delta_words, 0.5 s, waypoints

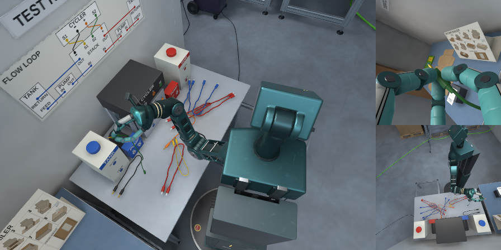R -307 719 384, -83 23 -52, 19 97 13, 7, tips 0 -11 150, 12 7 151, -10 6 151. Base. Camera 2055, -6 86 50, 100 6 0

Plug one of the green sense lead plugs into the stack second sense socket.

R left 23 down 76 away 31 tipaway 6 cw 8 tipright 11 open 5t500501500i471493480m530493479 B500500500
